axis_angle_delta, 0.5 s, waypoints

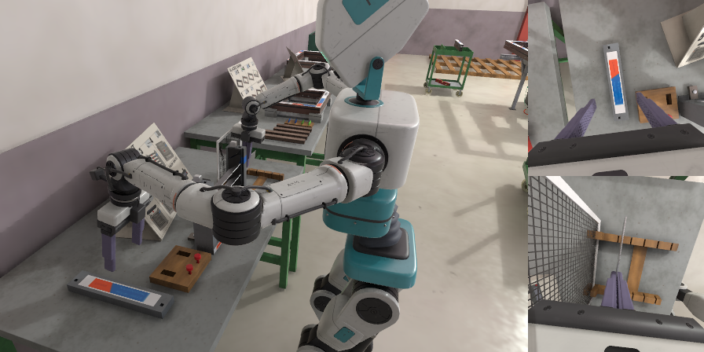R 522 -322 95, 9 0 -100, -100 1 -9, 1. L 581 399 173, 20 0 -98, 0 -100 0, 95. Base. Camera 47 966 772, 26 -84 -47, -95 -30 2

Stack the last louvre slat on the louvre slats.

right position: -9.2 2.3 4.9; rotation: 0.05 1.00 0.01 2.3; gripper: 0.0
left position: 0.0 0.0 0.0; rotation: 0.13 0.88 0.45 0.1
base: 0.0 0.0 0.0
